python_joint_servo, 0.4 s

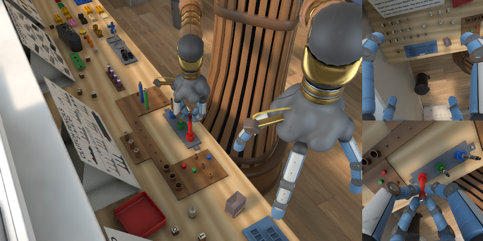R joints -57 3 31 90 -2 -93 -134, 508 -25 138, 0 0 -100, -93 36 0, 20, tips 0 -20 178, 19 0 179, 0 20 179, -20 0 179. L joints 7 52 3 62 -2 -113 80, 849 360 480, 0 0 -100, 0 -100 0, 195, tips 0 110 179, 110 0 179, 0 -110 179, -110 0 179. Torso joints 631. Camera 1302 361 1020, -61 -33 -72, -45 89 -2
right.servo_j([-0.991, 0.048, 0.544, 1.578, -0.028, -1.615, -2.331])
right.gripper.move(0.020)
right.move_thumb(0.000, -0.020, 0.178)
right.move_index(0.019, 0.000, 0.179)
right.move_middle(0.000, 0.020, 0.179)
right.move_ring(-0.020, 0.000, 0.179)
left.servo_j([0.130, 0.899, 0.045, 1.075, -0.039, -1.972, 1.398])
left.gripper.move(0.195)
left.move_thumb(0.000, 0.110, 0.179)
left.move_index(0.110, 0.000, 0.179)
left.move_middle(0.000, -0.110, 0.179)
left.move_ring(-0.110, 0.000, 0.179)
torso.move(0.631)

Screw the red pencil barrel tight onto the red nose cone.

right.servo_j([-0.973, 0.043, 0.522, 1.585, -0.027, -1.612, -2.616])
right.gripper.move(0.000)
right.move_thumb(0.000, -0.013, 0.179)
right.move_index(0.013, 0.000, 0.179)
right.move_middle(0.000, 0.012, 0.179)
right.move_ring(-0.013, 0.000, 0.179)
